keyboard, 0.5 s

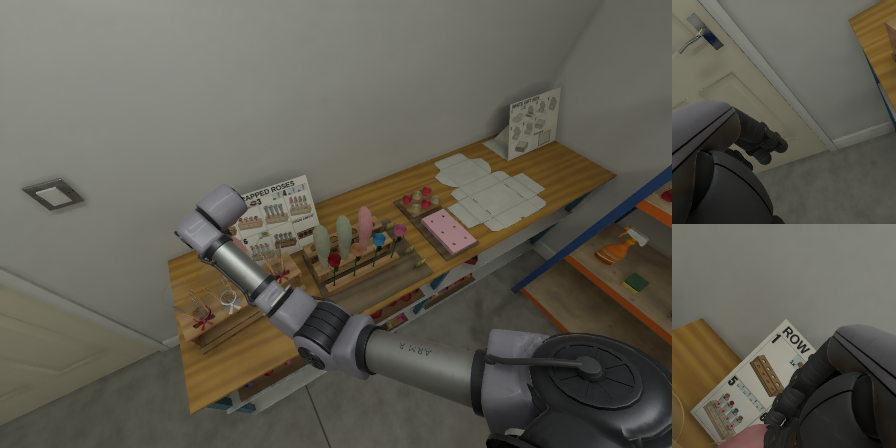R -302 578 407, 1 100 -1, -67 2 74, 0, tips 15 39 124, 21 51 125, 5 50 125, -12 42 56, -28 39 51. L -475 691 -131, 0 100 0, 74 0 -67, 96, tips 15 12 123, 26 -105 124, 5 -106 125, -16 -106 122, -40 -102 103. Base. Head -48 52. Camera 944, 0 79 62, 100 0 0

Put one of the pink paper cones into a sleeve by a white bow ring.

R> f11 w1 little 0 1 0
